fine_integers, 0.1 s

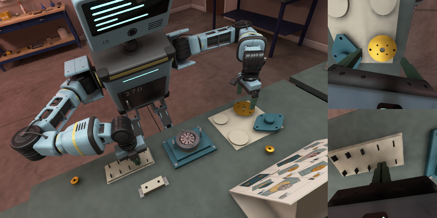R 426 -154 34, 0 0 -100, 0 100 0, 2. L 384 421 78, 0 0 -100, -98 22 0, 110. Base. Camera 883 -104 676, -72 18 -67, 37 91 -16
42623,-15434,3363,-28,-31367,7,192,38403,42058,7839,-19656,24505,-40,11000,0,0,0

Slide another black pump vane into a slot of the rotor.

42627,-15432,4049,-36,-31378,5,0,38400,42060,7839,-19657,24504,-40,11000,1,0,0
